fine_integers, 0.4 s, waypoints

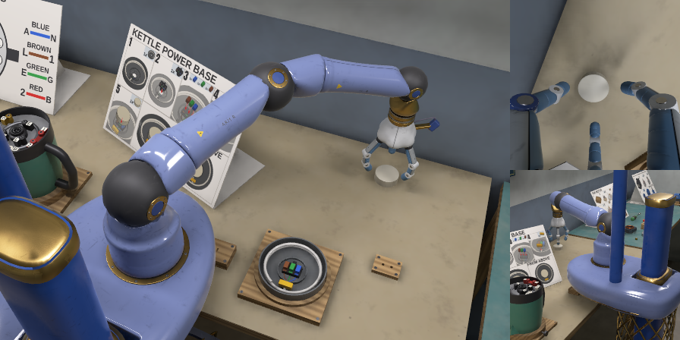R 602 -328 63, 0 0 -100, -99 -14 0, 85, tips 0 -50 147, 44 26 147, -44 25 147. Base. Camera -423 -467 1117, 60 30 -74, 45 -89 1
60207,-32796,6250,23696,-20597,-70,8494,0,-5040,14666,4392,2558,14693,-4352,2498,14655,0,0,0

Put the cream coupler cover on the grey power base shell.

60708,-33019,5182,23204,-21177,84,8510,0,-5060,14670,4365,2532,14692,-4340,2578,14669,16,-17,1
